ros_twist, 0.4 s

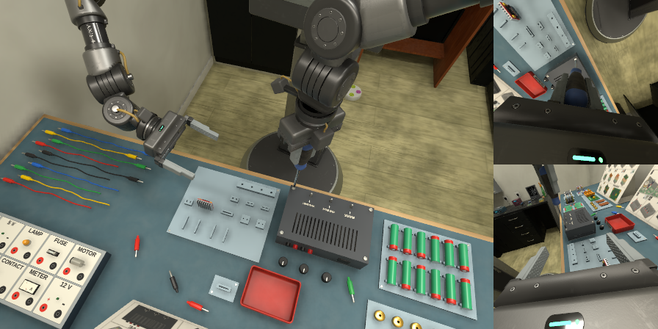R 513 -85 165, -11 96 -26, 99 11 0, 110. L 436 129 223, 0 0 -100, -85 53 0, 29. Base. Camera 777 200 719, -45 -28 -85, -50 86 -2

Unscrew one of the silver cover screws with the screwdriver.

right_twist: {linear: {x: 0.000, y: 0.000, z: 0.000}, angular: {x: 0.00, y: 0.00, z: 0.00}}
right_gripper: {position: 0.110}
left_twist: {linear: {x: 0.004, y: -0.001, z: -0.015}, angular: {x: 0.00, y: 0.00, z: -0.14}}
left_gripper: {position: 0.000}
cmd_vel: {linear: {x: 0.000, y: 0.000}, angular: {z: 0.000}}
